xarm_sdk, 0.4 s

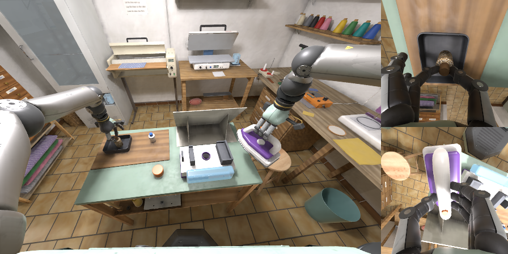R 516 -339 278, 0 0 -100, -51 86 0, 22, tips 0 -21 145, 23 18 146, 0 18 146, -23 18 146. L 644 457 100, 0 1 -100, -100 -9 0, 15, tips 0 17 144, 23 -78 145, 0 -15 146, -23 -78 145. Base. Camera 138 -1 704, 70 -1 -71, -1 -100 0
right.set_servo_cartesian([515.8, -339.3, 278.1, 179.9, -0.1, -149.4])
right.set_gripper_position(147)
right.move_thumb(0.0, -21.3, 144.7)
right.move_index(23.0, 18.1, 146.3)
right.move_middle(0.0, 18.2, 146.3)
right.move_ring(-23.0, 18.2, 146.3)
left.set_servo_cartesian([643.7, 457.1, 99.9, 179.9, 0.4, -84.7])
left.set_gripper_position(98)
left.move_thumb(0.0, 17.0, 143.8)
left.move_index(23.0, -78.1, 145.0)
left.move_middle(0.0, -15.2, 146.2)
left.move_ring(-23.0, -77.9, 145.0)
base.move(0.0, 0.0, 0.0)

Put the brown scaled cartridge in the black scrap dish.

right.set_servo_cartesian([515.7, -338.9, 281.5, 179.9, 0.0, -149.4])
right.set_gripper_position(45)
right.move_thumb(0.0, 9.3, 129.8)
right.move_index(23.0, 0.2, 139.3)
right.move_middle(0.0, 1.7, 140.0)
right.move_ring(-23.0, 1.7, 139.9)
left.set_servo_cartesian([643.8, 456.3, 93.8, 179.9, 0.3, -84.7])
left.set_gripper_position(0)
left.move_thumb(0.0, -10.7, 129.0)
left.move_index(23.0, -77.7, 145.2)
left.move_middle(0.0, 26.8, 119.2)
left.move_ring(-23.0, -77.5, 145.1)
base.move(0.0, 0.1, 0.0)
